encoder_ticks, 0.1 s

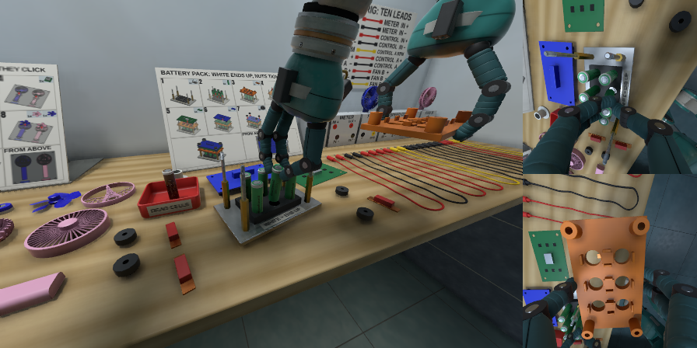R joints 101 85 -74 115 -79 86 25, 445 -280 159, 0 0 -100, -88 -47 0, 85, tips 0 -52 146, 12 50 147, -12 50 147. L joints 109 21 -77 95 -103 97 -56, 437 -67 94, 22 16 -96, -85 -44 -27, 1, tips 0 10 144, 12 0 143, -12 -16 147. Torso joints 432. Head -6 25. Camera 195 -10 201, 90 -9 -42, -10 -99 0
3202,3019,1207,3358,1152,3031,2333,85,0,-52,146,12,50,147,-12,50,147,3284,2286,1172,3124,879,3154,1409,1,0,10,144,12,0,143,-12,-16,147,432,1980,2332

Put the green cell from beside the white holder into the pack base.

3203,3018,1206,3358,1152,3031,2333,71,0,-16,140,12,22,144,-12,21,144,3280,2284,1166,3127,872,3151,1415,0,0,-6,135,12,-4,145,-12,14,130,432,1980,2332
